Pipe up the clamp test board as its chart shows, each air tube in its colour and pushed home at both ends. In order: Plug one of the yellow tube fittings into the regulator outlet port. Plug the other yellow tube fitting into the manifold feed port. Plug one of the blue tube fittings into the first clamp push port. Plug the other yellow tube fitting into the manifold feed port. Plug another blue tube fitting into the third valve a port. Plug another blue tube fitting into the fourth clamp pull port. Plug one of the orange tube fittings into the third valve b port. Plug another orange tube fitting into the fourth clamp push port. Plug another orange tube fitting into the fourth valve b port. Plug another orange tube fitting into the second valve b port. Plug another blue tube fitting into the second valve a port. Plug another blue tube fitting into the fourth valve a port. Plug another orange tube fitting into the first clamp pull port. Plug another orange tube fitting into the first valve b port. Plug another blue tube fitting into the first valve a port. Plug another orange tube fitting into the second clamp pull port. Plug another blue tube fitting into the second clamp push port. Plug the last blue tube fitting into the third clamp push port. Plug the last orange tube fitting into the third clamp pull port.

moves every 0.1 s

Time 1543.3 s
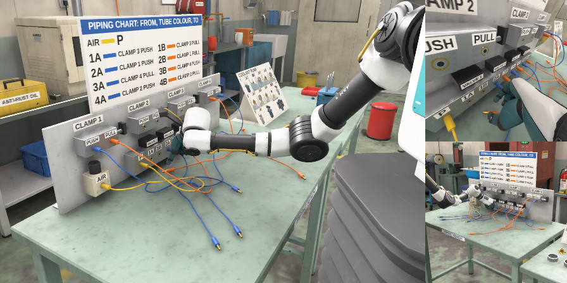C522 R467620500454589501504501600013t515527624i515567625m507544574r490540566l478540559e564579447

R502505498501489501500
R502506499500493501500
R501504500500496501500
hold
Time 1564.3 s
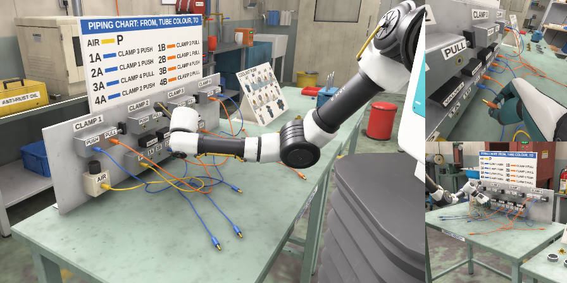C522 R472615498459588522550501587000t517536625i516558626m507545563r490543556l478542551e555579439

R488503506
R491502503
R496500500
hold
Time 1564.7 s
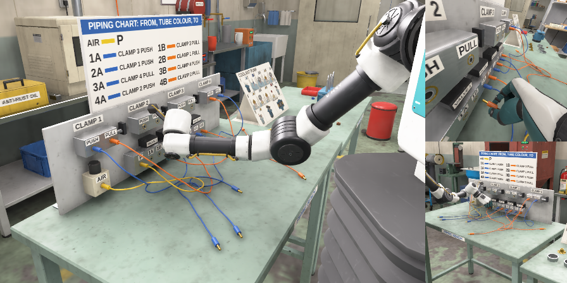C522 R468617501459588522550501587000t517536625i516558626m507545563r490543556l478542551e550576437

hold
R501498499
hold
R500498500500498499500
R498498503500493499500
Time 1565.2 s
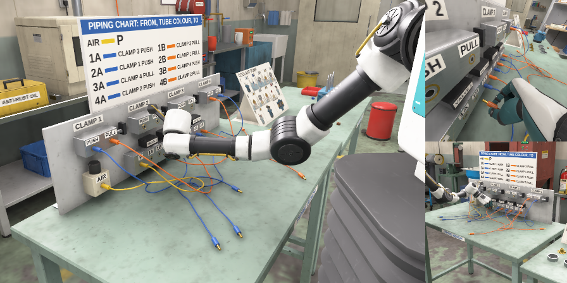C522 R467617500459588522549501587000t517536625i516558626m507545563r490543556l478542551e550576437

R496498505500491499500t501512496i503486495
R496498504500492499500
R496498503500495499500
hold
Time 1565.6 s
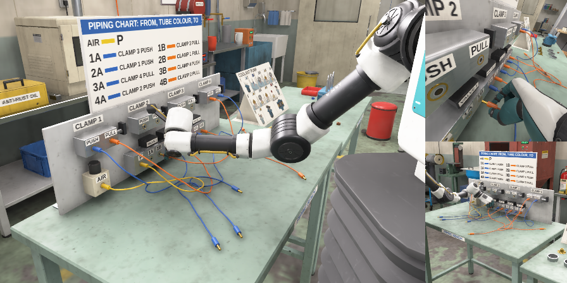C522 R465618502458589517539500592000t516536625i517558626m507545563r490543556l478542551e550576439

hold
hold
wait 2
R502497499
hold
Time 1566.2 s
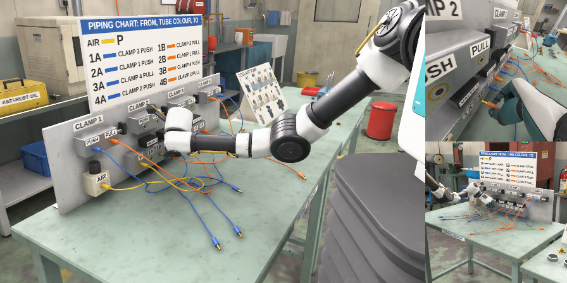C522 R465618502458589517539501592000t516536625i517558626m507545563r490543556l478542551e550576439

hold
hold
R501499500500502500500
R501499500499504500500
R500499499499504500500
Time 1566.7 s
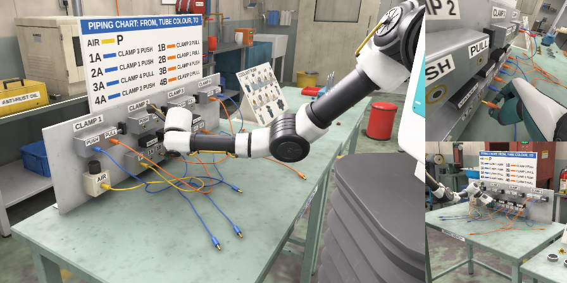C522 R465618503459589518541501591000t516536625i517558626m507545563r490543556l478542551e549575439

hold
R500499500
hold
hold
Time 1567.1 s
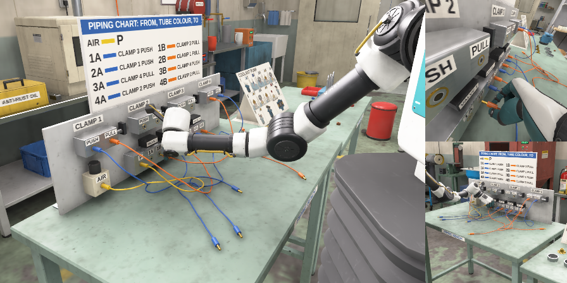C522 R465618503459589518543501590000t516536625i517558626m507545563r490543556l478542551e548575439

hold
R501496499
R501496500
R500497500
R499497500
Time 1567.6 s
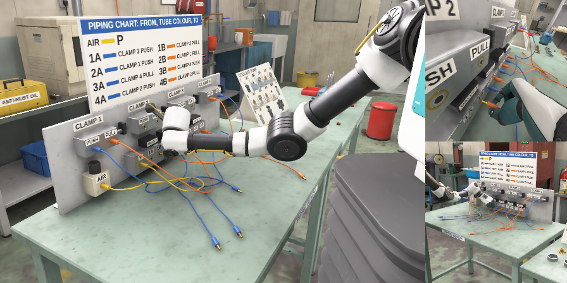C522 R465618503459589518543501590000t516536625i517558626m507545563r490543556l478542551e548574439

R499497500
R499498501
Rt503513496i501486495
hold
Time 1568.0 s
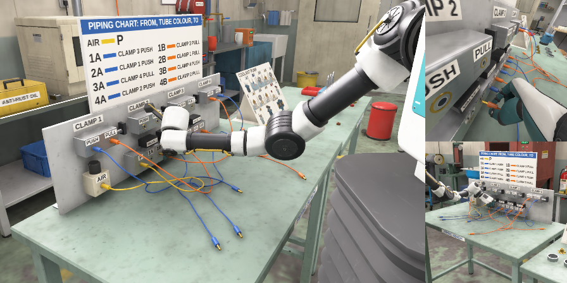C522 R464618504459589518543501590000t516536625i517558626m507545563r490543556l478542551e547574439

hold
hold
R501498499
R501498498
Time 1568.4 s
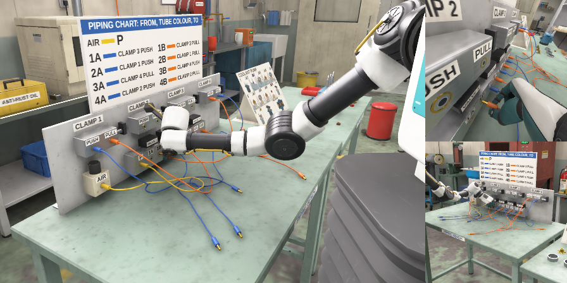C522 R464618504459589518543501590000t516536625i516557626m507545563r490543556l478542551e547574439

R500498498
hold
R499498500
R499498500
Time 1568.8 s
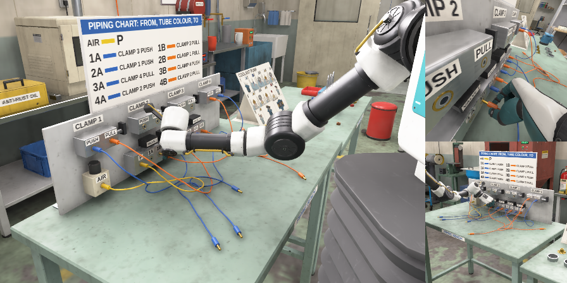C522 R464618503459589518543501590000t516536625i516557626m507545563r490543556l478542551e546574439

hold
hold
R501497499
R502497498
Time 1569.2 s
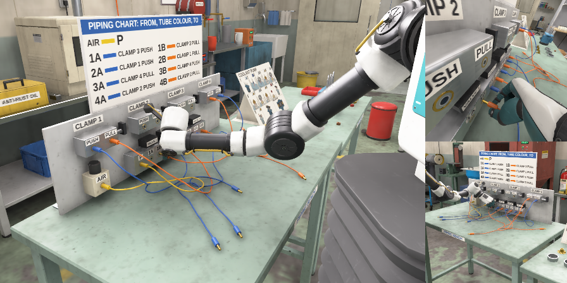C522 R464618503459589518543501590000t516536625i516558626m507545563r490543556l478542551e546573439

R504498497
R505499497
hold
hold
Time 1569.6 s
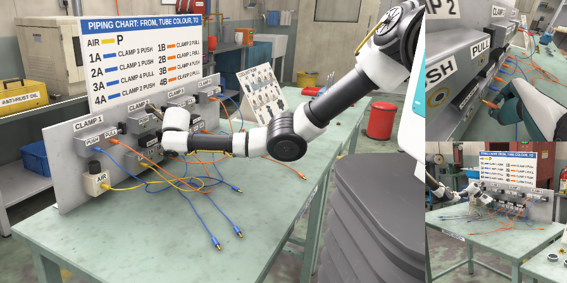C522 R465618503459589518543501590000t517536625i516557626m507545563r490543556l478542551e548575439

hold
hold
Rt501513495
R500497499
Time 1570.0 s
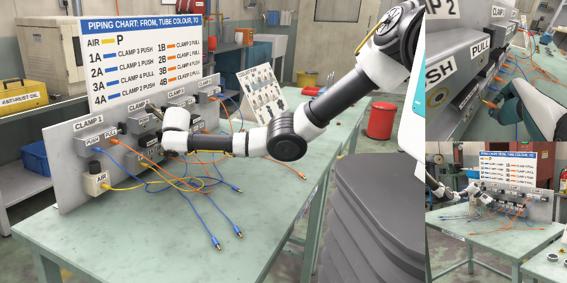C522 R465618503459589518543501590000t517536625i516557626m507545563r490543556l478542551e548575439

hold
R499498499
hold
hold
